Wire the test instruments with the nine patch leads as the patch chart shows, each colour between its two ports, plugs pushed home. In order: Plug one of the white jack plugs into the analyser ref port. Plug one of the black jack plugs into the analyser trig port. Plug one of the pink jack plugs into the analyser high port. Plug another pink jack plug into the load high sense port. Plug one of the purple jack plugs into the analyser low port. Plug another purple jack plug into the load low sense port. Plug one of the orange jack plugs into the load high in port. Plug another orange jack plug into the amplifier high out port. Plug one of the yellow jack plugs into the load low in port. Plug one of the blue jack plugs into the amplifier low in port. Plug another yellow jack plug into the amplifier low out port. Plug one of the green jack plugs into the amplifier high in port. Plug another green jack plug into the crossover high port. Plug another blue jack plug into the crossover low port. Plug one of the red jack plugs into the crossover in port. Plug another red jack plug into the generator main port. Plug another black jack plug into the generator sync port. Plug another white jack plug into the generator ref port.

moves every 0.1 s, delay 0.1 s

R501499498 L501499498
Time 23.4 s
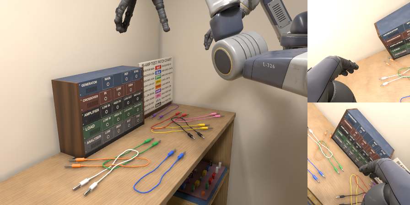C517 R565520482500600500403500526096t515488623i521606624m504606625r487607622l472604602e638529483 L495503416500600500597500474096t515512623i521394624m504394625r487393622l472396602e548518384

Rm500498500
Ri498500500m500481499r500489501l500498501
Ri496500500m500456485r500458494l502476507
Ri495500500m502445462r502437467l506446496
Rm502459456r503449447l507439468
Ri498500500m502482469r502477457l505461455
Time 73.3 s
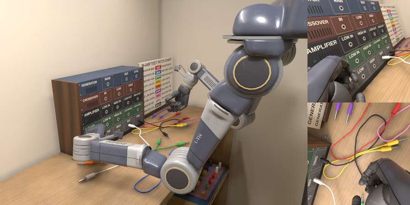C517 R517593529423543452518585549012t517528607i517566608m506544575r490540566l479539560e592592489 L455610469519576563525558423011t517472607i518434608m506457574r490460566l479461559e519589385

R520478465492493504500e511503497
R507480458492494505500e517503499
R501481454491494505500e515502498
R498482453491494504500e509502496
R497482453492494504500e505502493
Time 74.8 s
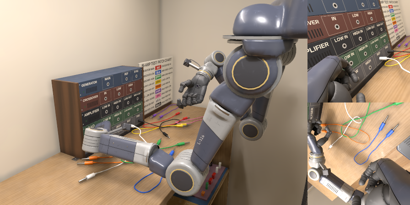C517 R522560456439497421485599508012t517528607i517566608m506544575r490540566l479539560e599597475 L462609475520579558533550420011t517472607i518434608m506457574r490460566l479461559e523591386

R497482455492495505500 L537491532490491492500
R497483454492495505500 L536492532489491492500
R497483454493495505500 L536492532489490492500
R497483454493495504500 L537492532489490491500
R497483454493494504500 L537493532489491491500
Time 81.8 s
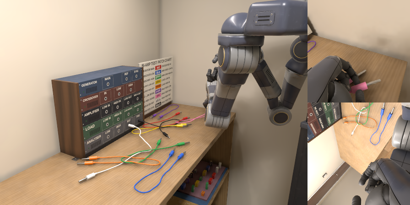C517 R555536474431460439459590486012t517528607i517566608m506544575r490540566l479539560e642595511 L591615583544589514532499405001t518466606i519443608m507457565r490459558l479460552e563586474

R540500522501498499500 L498448497499487494500t501490495i501510495
R540500522501498499500 L498448497498485493500t502488494i502511494m500499499r500499499l500499499
R540500522501498499500 L498448497498485493500t502487493i503513493r500499499
R540499522501498499500 L496449495498485493500t502485492i503514491
R540499522501498499500 L492449492498485493500t502484491i503515490r500499499
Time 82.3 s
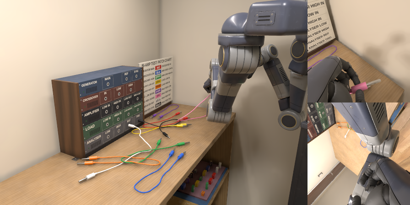C517 R577536487432462437462591486012t517528607i517566608m506544575r490540566l479539560e651598501 L590587582549584524555492417001t518466606i518443607m506455563r490458556l478459551e565582479

R540500522501498499500 L488450490498485493500
R539500521501498499500 L486453488498485494500
R532499517501498499500 L486463487499488495500
R524499513e509498512 L486472487499490495500
R520500511e518497510 L486477488499491496500
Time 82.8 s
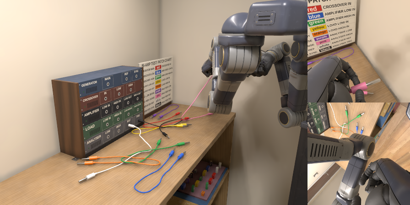C517 R597536498433465435464593487012t517528607i517566608m506544575r490540566l479539560e653597503 L583563577551579535573482434001t518465606i519443607m506455563r490457556l478458551e567576487

R519500511500499499500e524496509 L481478485499490496500
R519499510e525494508 L472478477498488494500t502485492i503514491
R514499507e520495505 L464479471498486493500t502488494i502511493m500499499
R506500502500499500500e510498503 L461481469499485494500t502486493i503513492
Re503499502 L463486471499486494500t502485492i503514491
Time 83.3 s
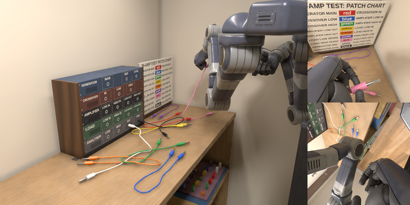C517 R607536504433466434465593487012t517528607i517566608m506544575r490540566l479539560e665595507 L568551566549574546584473453002t518466606i518443607m506455563r490457556l478458551e565573489

L467494475498488494500t502484491i503515490
L471499478498489495500e498502498
L471504477498488495500t503484491e519503497
L467512473498487495500e529505494
R496502499 L464518470498486494500e523507492
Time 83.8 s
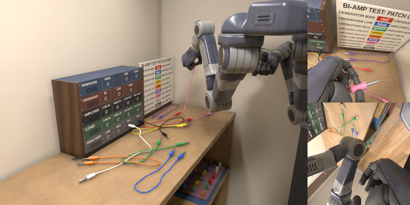C517 R607536504434466434466593486012t517528607i517566608m506544575r490540566l479539560e665595507 L550550553545570555589462475002t518465606i520443607m506454562r490457556l478458551e566574489

R485507500501500500500e500501498 L461519469498485494500e514506492
R473513501501499499500e501501496 L461520469498484494500e507506493
R464518502e499501496 L462521470498484494500e498508491
R458522503501500499500e495501497 L464524472498485494500e493512489
R456523504501500499500 L466529474498485493500t503485492i502514491
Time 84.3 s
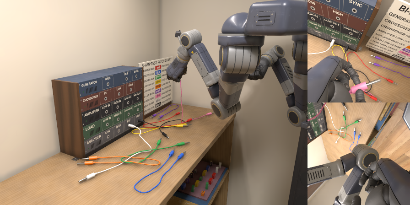C517 R594543505435466432466593487012t517528607i517566608m506544575r490540566l479539560e665596506 L529561537536567565587450503002t518465606i520443607m506454562r490457556l478458551e572578484

R455524504 L469533475498485493500t502490495i501510494
R455524504501500498500 L471535475498485494500t502493497i501507496r499499499l500499500
R456524503 L471534476499484494500
R456524504501500499500 L471534477499484494500t501493497
R456523504501499499500 L471535477498485494500
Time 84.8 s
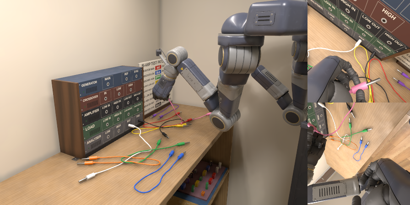C517 R569556508435468431468594487012t517528607i517566608m506544575r490540566l479539560e661595510 L511580524524564573575440528002t519466606i519443608m506454562r489457555l478458551e570586474

R456523504501500498500 L471534476498485493500
R456524504501500498500 L470532476499485493500
R456524504 L468530475499485494500
R456523505501500499500 L468530474498485494500t501492496
R456523505 L470531475498485493500t501490495i501509494
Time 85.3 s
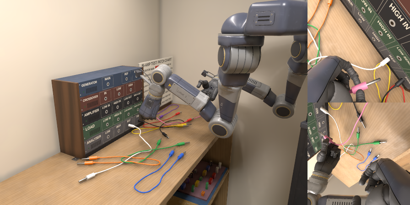C517 R544570510437470429470595487012t517528607i517566608m506544575r490540566l479539560e654591523 L493598511511564576555432549002t519466606i519443608m506454562r489457555l478458551e567590468

R455523505501500499500 L473531480498486494500t501488494i501511493
R456523504 L478530487498488495500t502487493i502513492
R457522505500500499500 L482525495499491497500t502485492
R458522505500500499500 L483518502t502484491i503515491
R462519504501500499500 L483512506500498500500t501483490i504516490
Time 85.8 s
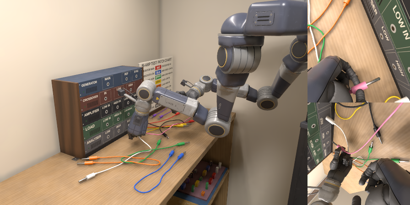C517 R520583513438472427471595488012t517528607i517566608m506544575r490540566l479539560e637584533 L479615504501565576537429560002t519465606i519443607m506454562r489457555l478458551e562589468

R471514502 L484509508t500485492i503515491
R482508502 L489506507i503515492
R493503501 L496502503t500490495i502511495
Lt501492497i502509496
Li502509496
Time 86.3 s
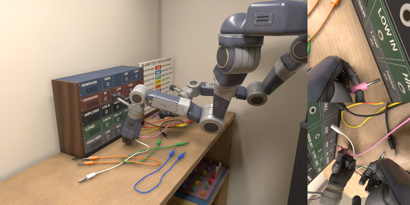C517 R508589514438473427472595488012t517528607i517566608m506544575r490540566l479539560e625579534 L473619507501565576536429561002t518466606i518443608m506454562r489457555l478458551e558587472

L501499500
Lt501491496
hold
R501500500 L501500500
hold
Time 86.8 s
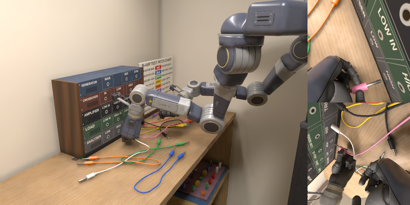C517 R508589514437473427472595489012t517528607i517566608m506544575r490540566l479539560e625579534 L473619507500565576536429561002t518466606i519443608m506454562r489457555l478458551e558587472

R502499500
hold
hold
hold
L499499500
L497500500
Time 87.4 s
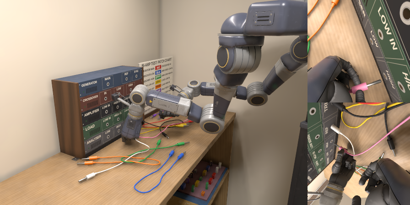C517 R508589514437473427472595489012t517528607i517566608m506544575r490540566l479539560e625579534 L473619507500565576536429561002t518466606i519443608m506454562r489457555l478458551e558587472

L496500500
L496500500
L496500501
L496500502
L497498502
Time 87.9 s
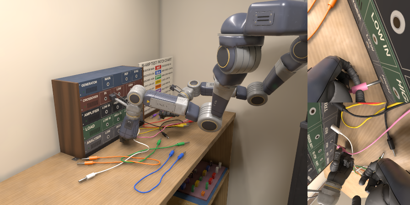C517 R508589514437473427472595489012t517528607i517566608m506544575r490540566l479539560e625579534 L470619508500565576536429561002t518466606i519443608m506454562r489457555l478458551e556586473

L498497502
L499497502501498501500
L499497502502497503500
L499497502502496504500t501490495i501510494
L499498502502495504500t501488494i501512493
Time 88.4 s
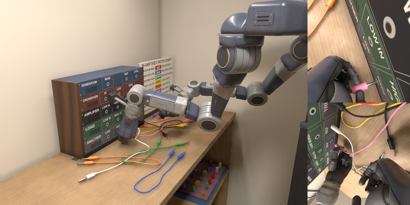C517 R508589514437473427472595489012t517528607i517566608m506544575r490540566l479539560e625579534 L468618509496564577536429561002t518466607i519443609m506454562r489457555l478458551e556586474

L498499502502495505500t501486493i502513492
L498499502502496504500t501487494
L498499501502498503500t502487493
Lt502485492i503515491
Lt502483491i503516490
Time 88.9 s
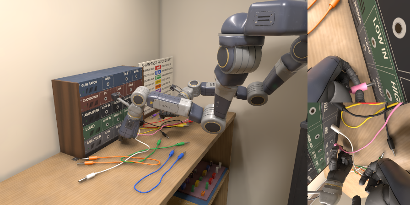C517 R509589514437473427472595489012t517528607i517566608m506544575r490540566l479539560e625579534 L467618510487561578536429561002t517466606i519443608m506454562r489457555l478458551e559587472

Lt503482489i504518488
L499498501
L497498502500499500500
L495498504t502482490
L493498505
